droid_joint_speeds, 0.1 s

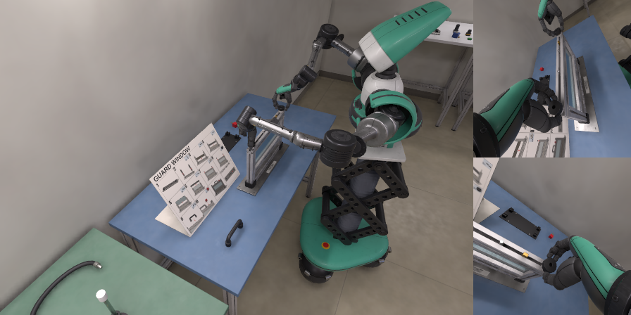R joints 117 38 -106 126 67 -88 107, 435 -79 1024, 0 -1 -100, 95 -32 0, 30, tips 15 24 124, 24 69 125, 6 69 125, -10 43 56, -22 42 51. L joints 106 59 -101 85 128 -69 -62, 522 240 1024, 0 0 -100, -17 99 0, 30, tips 16 -23 124, 24 -69 126, 7 -69 125, -10 -43 56, -22 -42 50. Torso joints 276. Base. Camera 330 1205 1791, 19 -73 -65, -97 -25 -1

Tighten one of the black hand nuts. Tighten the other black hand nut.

[-0.04, 0.63, -0.03, 0.11, 0.01, 1.15, -1.91, 0.61, 0.000, -0.035, 0.000, 0.001, 0.032, 0.001, 0.000, 0.042, 0.001, 0.002, -0.013, 0.011, 0.000, 0.000, 0.000, 0.34, 0.39, -0.32, 0.85, -1.22, 0.78, 2.40, 0.62, -0.010, 0.030, 0.000, 0.002, -0.043, 0.002, 0.000, -0.041, 0.000, 0.001, 0.013, 0.011, -0.004, 0.010, 0.011, -0.001, 0.000, 0.000, 0.00]
